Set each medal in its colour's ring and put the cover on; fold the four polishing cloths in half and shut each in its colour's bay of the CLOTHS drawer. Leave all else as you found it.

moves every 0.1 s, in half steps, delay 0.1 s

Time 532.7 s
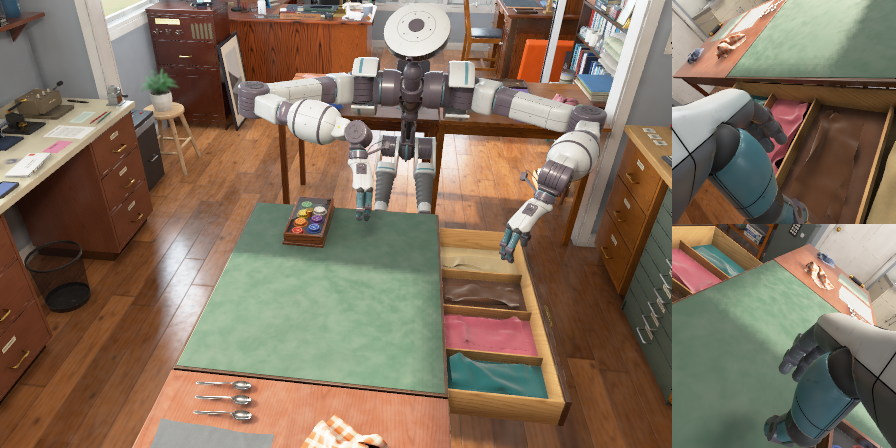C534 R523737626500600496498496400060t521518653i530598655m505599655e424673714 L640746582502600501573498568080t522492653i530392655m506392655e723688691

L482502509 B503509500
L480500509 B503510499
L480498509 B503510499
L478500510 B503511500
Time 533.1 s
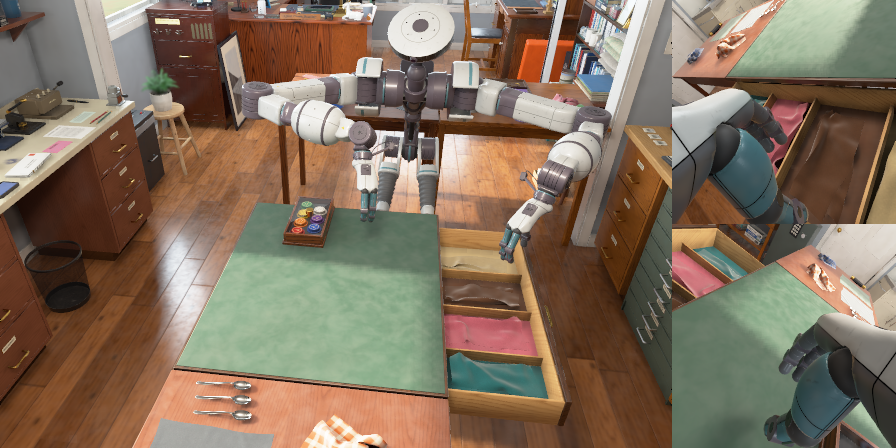C534 R526737624500600496498496400060t521518653i530598655m505599655e428673713 L640746582502600501573498568080t522492653i530392655m506392655e726688688

L478500510 B503512500
L476500511e496494495 B504512500
L476500511e496492495 B504513500
L474500511 B504513500
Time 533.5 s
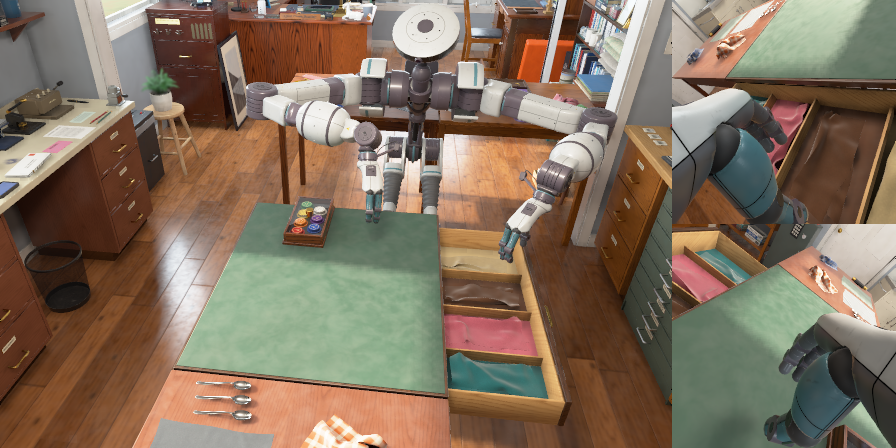C534 R531737622500600496498496400060t521518653i530598655m505599655e432673711 L639746582502600501573498568080t522492653i530392655m506392655e730688685

L473502514 B504514499
L473500514 B505514499
L471500513 B505515500
L471500513 B505515500
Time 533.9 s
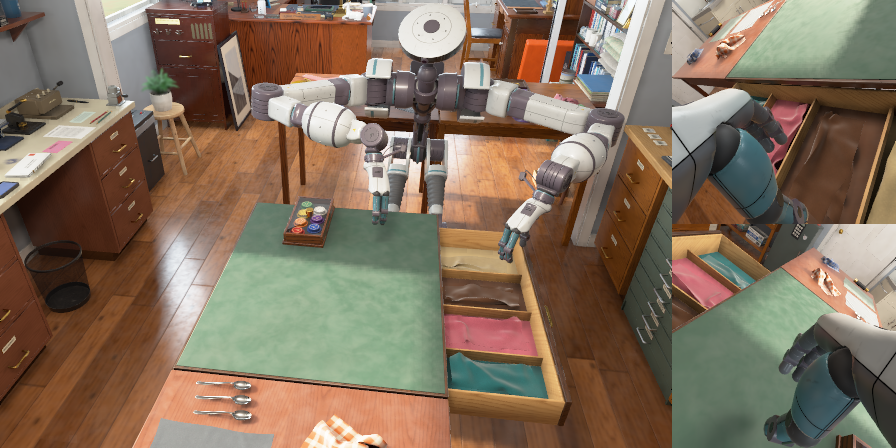C534 R536737620500600496497496400060t521518653i530598655m505599655e438673708 L639746582502600501573498568080t522492653i530392655m506392655e735687681

L471500515 B505515500
L471500515 B505515499
L469500515 B505516500
L468500516e492494490 B505517500
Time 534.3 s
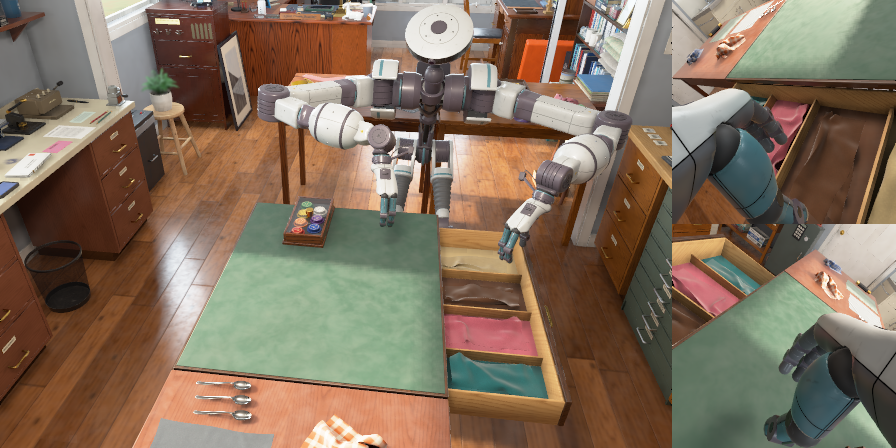C534 R542737617500600496497496400060t521518653i530598655m505599655e443673705 L638746582502600501573498568080t522492653i530392655m506392655e739688677

L469500515 B505517500
L468500516 B505517499
L467500514 B505517499
L465500515 B505517499
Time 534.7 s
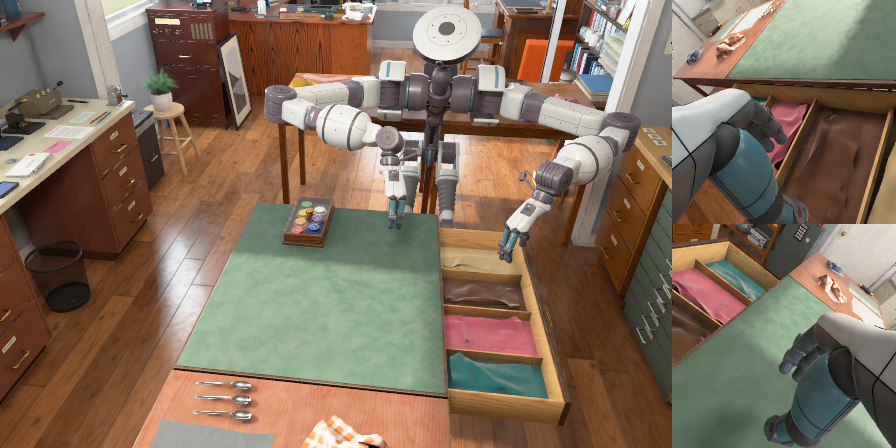C534 R548737613500600496497496400060t521518653i530598655m505599655e450673702 L638746582502600501573498568080t522492653i530392655m506392655e744687672

L468500516 B505517500
L468500516 B505517500
L468500516 B506517500
L466500517e490494489 B506517499
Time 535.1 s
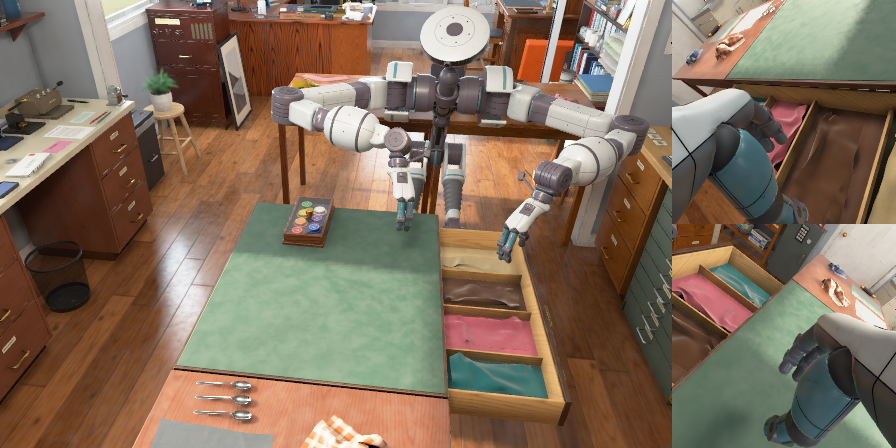C534 R555737610500600496497496400060t521518653i530598655m505599655e457673699 L638746582502600501573498568080t522492653i530392655m506392655e749688666

L465500515 B506518500
L465500515 B505518500
L468500516 B505517500
L468500516 B505517499
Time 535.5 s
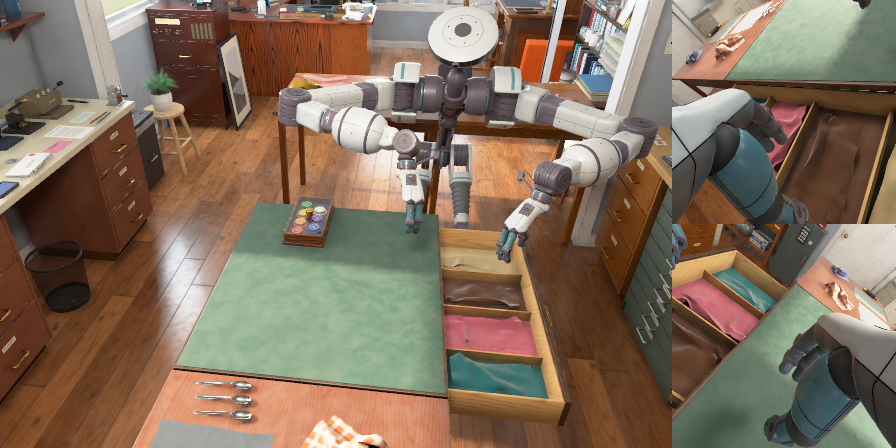C534 R562737607500600496497496400060t521518653i530598655m505599655e464673696 L637746582502600501574498568080t522492653i530392655m506392655e753687660

L466498517 B505517499
L468500516 B505517499
L469500515e487498488 B505517500
L469500515e487494488 B505516500
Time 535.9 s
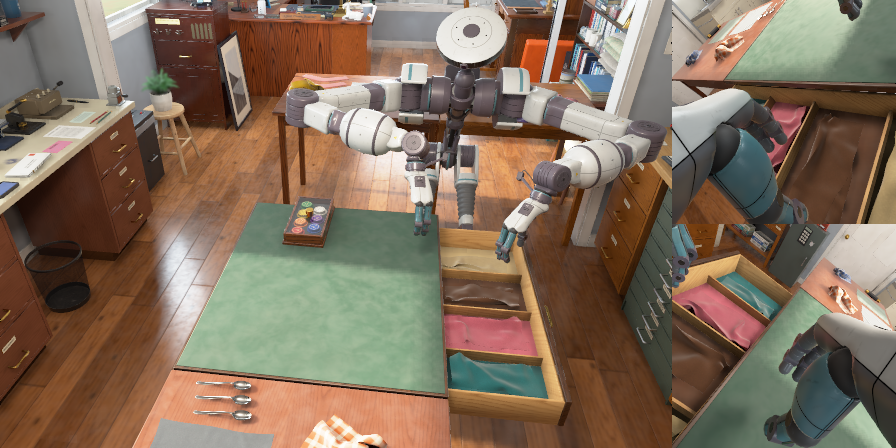C534 R568737604500600496497496400060t521518653i530598655m505599655e470673693 L637746582502600501574498568080t522492653i530392655m506392655e756688653

L469500514 B505516500
L468500516 B505516500
L468502516 B505516500
L471500515 B505515499
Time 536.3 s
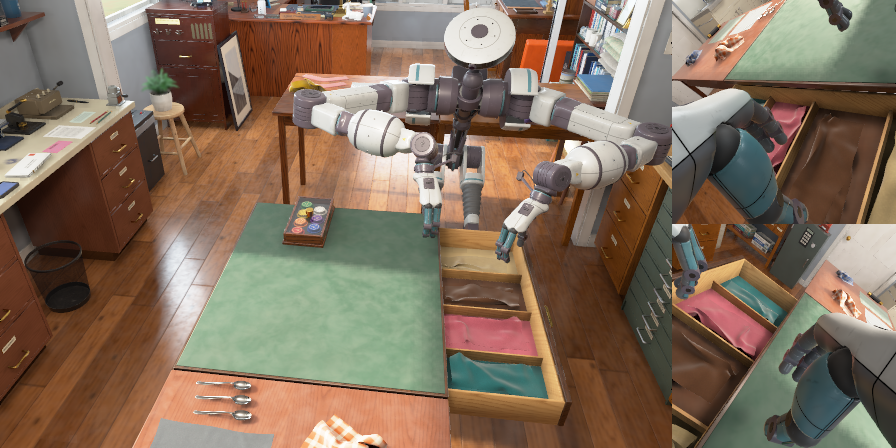C534 R574737601500600496497496400060t521518653i530598655m505599655e477673690 L637746583502600501574498568080t522492653i530392655m506392655e759687647

L473500512 B505515499
L473498512 B505514500
L473500512 B504514500
L475500513e485496488 B504513500
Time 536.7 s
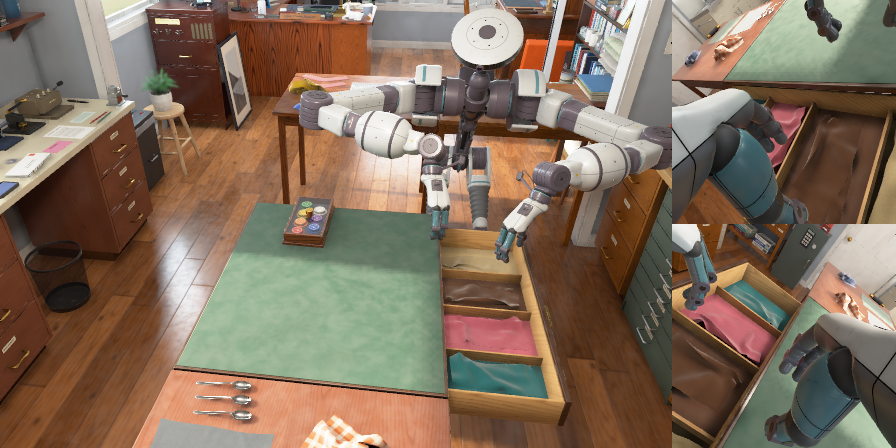C534 R580737598500600496497496400060t521518653i530598655m505599655e482673687 L636746582502600501574498567080t522492653i530392655m506392655e762688641

L475500513e485496488 B504513499
L474498512e485498488 B504513500
L476502511e485500488 B504512500
L478500510e488498490 B504511500
